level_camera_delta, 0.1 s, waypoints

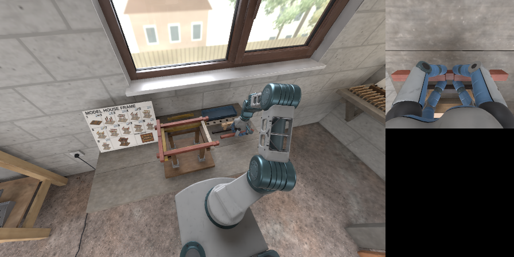R 329 761 558, 0 100 0, -86 0 52, 26, tips 0 -22 157, 22 0 157, 0 23 157, -23 0 157. Base. Head -14 52. Camera 822, 0 78 62, 100 0 0

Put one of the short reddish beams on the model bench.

R501522500500498500486t500508497i490500495m498488495r511500495 B500500500 E500500
